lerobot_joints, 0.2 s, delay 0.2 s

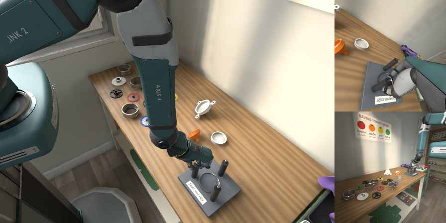R joints 25 57 120 -34 0, 498 -184 99, 0 0 -100, 91 -41 0, 8, tips 13 29 124, 17 60 126, 6 45 70. Torso joints 823. Camera 259 -436 718, 30 62 -72, 90 -43 0
{"j1.pos": 24.6, "j2.pos": 57.3, "j3.pos": 119.8, "j4.pos": -34.1, "j5.pos": -0.3, "grip.pos": 8, "thumb_x.pos": 13.3, "thumb_y.pos": 29.5, "thumb_z.pos": 124.1, "index_x.pos": 16.7, "index_y.pos": 59.7, "index_z.pos": 125.6, "middle_x.pos": 6.4, "middle_y.pos": 44.7, "middle_z.pos": 69.7, "t1.pos": 823.4}

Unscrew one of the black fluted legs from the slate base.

{"j1.pos": 24.5, "j2.pos": 57.3, "j3.pos": 119.8, "j4.pos": -34.1, "j5.pos": -0.3, "grip.pos": 9, "thumb_x.pos": 16.4, "thumb_y.pos": 26.6, "thumb_z.pos": 124.0, "index_x.pos": 15.4, "index_y.pos": 63.7, "index_z.pos": 125.6, "middle_x.pos": 6.3, "middle_y.pos": 44.7, "middle_z.pos": 69.8, "t1.pos": 823.4}
